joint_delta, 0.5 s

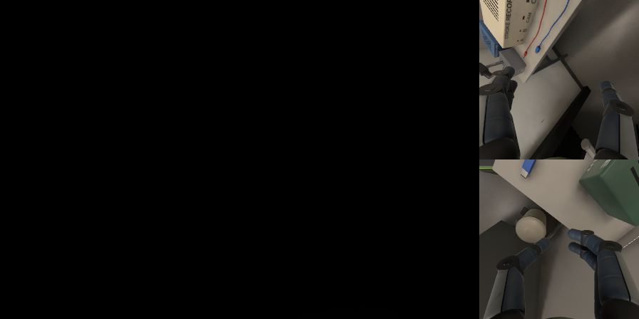R joints 33 -5 92 -24 -112 -39, 326 -431 143, 12 -7 -99, 99 6 12, 28, tips 0 -23 145, 12 22 147, -12 22 147. L joints -34 -14 107 -5 -101 35, 397 97 188, 59 15 -79, -81 7 -59, 126, tips 0 75 145, 12 -74 147, -12 -74 147. Torso joints 820. Base. Camera -90 -4 561, 85 -9 -52, -12 -99 -2

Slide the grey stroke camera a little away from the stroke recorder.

R500501499500500500501t500499501i500500500m500500500 L500501499500500500500 B596613405
